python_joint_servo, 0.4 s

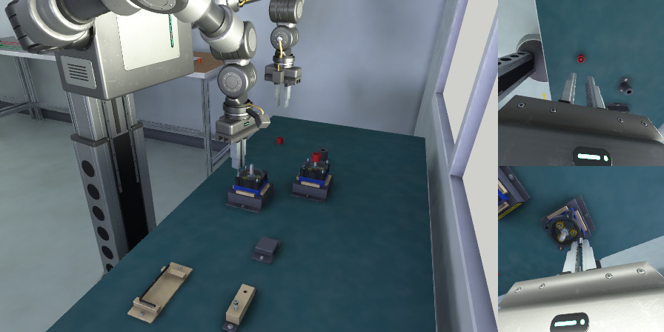R joints 108 6 -123 111 -55 7 -163, 453 -76 111, 0 0 -100, -10 -99 0, 7. L joints 112 47 -119 136 -70 1 -97, 387 304 147, 0 0 -100, 100 -3 0, 20. Torso joints 786. Base. Camera 864 -739 515, -44 77 -47, 86 50 1
right.servo_j([1.891, 0.105, -2.146, 1.931, -0.963, 0.120, -2.842])
right.gripper.move(0.007)
left.servo_j([1.949, 0.821, -2.085, 2.366, -1.229, 0.016, -1.691])
left.gripper.move(0.020)
torso.move(0.786)
base.move(0.000, 0.000, 0.000)

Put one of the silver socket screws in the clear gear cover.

right.servo_j([1.885, 0.104, -2.148, 1.924, -0.963, 0.119, -2.848])
right.gripper.move(0.000)
left.servo_j([1.948, 0.820, -2.085, 2.363, -1.228, 0.017, -1.693])
